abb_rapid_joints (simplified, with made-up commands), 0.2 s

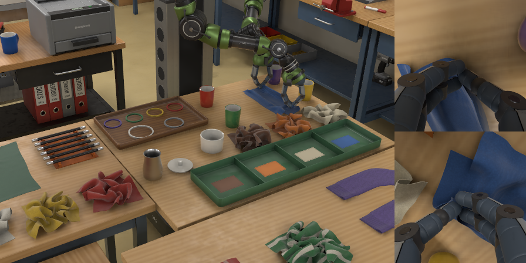R joints -52 13 70 -16 -43 -162, 437 180 25, 7 -3 -100, -76 -64 -4, 0, tips 0 -7 145, 12 3 146, -12 5 147. L joints -40 -35 115 -37 -91 -63, 229 182 25, 7 -7 -100, 32 95 -4, 0, tips 0 7 145, 12 -3 146, -12 -4 147. Torso joints 736. Base. Camera 1861 -1159 1003, -73 46 -50, 52 85 1
T_ROB_R: MoveAbsJ [-51.6,13.4,69.9,-15.8,-43.1,-162.3], v10, fine, tool0;
T_ROB_R: g_MoveTo 0.0;
T_ROB_R: Set_thumb [0.0,-7.5,144.8];
T_ROB_R: Set_index [11.5,3.5,145.8];
T_ROB_R: Set_middle [-11.5,5.5,146.7];
T_ROB_L: MoveAbsJ [-40.2,-35.4,114.7,-36.5,-90.7,-63.2], v10, fine, tool0;
T_ROB_L: g_MoveTo 0.0;
T_ROB_L: Set_thumb [0.0,6.7,145.0];
T_ROB_L: Set_index [11.5,-3.4,146.3];
T_ROB_L: Set_middle [-11.5,-4.3,146.9];
Set_torso [736.0];
Set_base [0.0,0.0,0.0];

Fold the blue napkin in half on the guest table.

T_ROB_R: MoveAbsJ [-52.1,14.6,68.1,-16.1,-42.3,-162.0], v40, fine, tool0;
T_ROB_R: Set_thumb [0.0,7.9,137.0];
T_ROB_R: Set_index [11.5,-8.0,140.5];
T_ROB_R: Set_middle [-11.5,-8.9,139.9];
T_ROB_L: MoveAbsJ [-38.1,-35.9,114.7,-37.1,-89.1,-64.4], v50, fine, tool0;
T_ROB_L: g_MoveTo 0.5;
T_ROB_L: Set_thumb [0.0,-10.0,136.7];
T_ROB_L: Set_index [11.5,8.9,139.9];
T_ROB_L: Set_middle [-11.5,9.6,140.2];
Set_base [-0.1,0.1,0.0];
